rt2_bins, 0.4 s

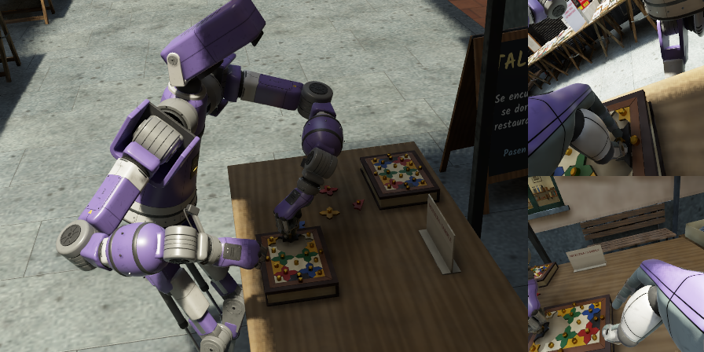R 336 -346 212, -5 71 -70, 100 6 0, 15, tips 15 26 124, 15 68 125, 6 44 74, -10 40 66. L 337 -68 70, 0 0 -100, 70 71 0, 1, tips 15 -35 125, 16 -58 126, 7 -44 68, -10 -41 61. Base. Camera 798 -1457 1135, -30 80 -51, 95 30 -9

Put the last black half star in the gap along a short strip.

0 128 128 128 128 128 128 217 128 128 128 128 128 128 128 128 128 128 128 128 128 128 127 128 128 128 255 128 128 128 128 128 128 128 128 128 128 128 128 128 128 128
